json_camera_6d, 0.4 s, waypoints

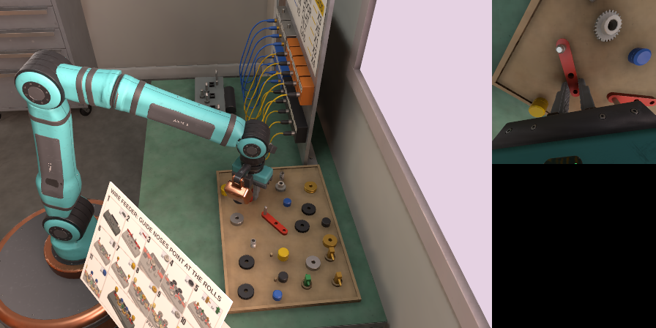R 16 91 1308, -2 70 71, 88 35 -32, 18. Base. Camera 1018, 2 -70 -71
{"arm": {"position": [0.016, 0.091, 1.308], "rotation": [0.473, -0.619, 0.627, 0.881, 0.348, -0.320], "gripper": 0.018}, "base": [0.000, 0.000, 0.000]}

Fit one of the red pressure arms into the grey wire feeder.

{"arm": {"position": [0.017, 0.070, 1.286], "rotation": [0.471, -0.621, 0.626, 0.882, 0.346, -0.320], "gripper": 0.000}, "base": [0.000, 0.000, 0.000]}
